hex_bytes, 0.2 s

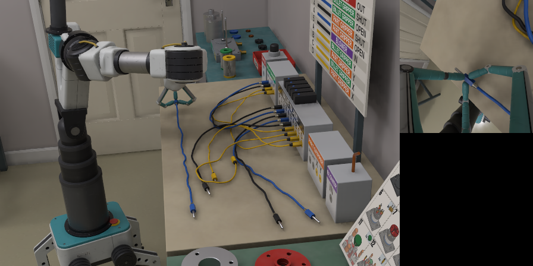R -145 855 1962, -5 85 53, 8 53 -84, 12, tips 0 -11 164, 12 5 165, -12 5 165. Base. Camera 877, -3 45 89, 100 6 0

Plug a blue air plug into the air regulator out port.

82E73285882085486CFFF8007F480D800800800800800800800800800
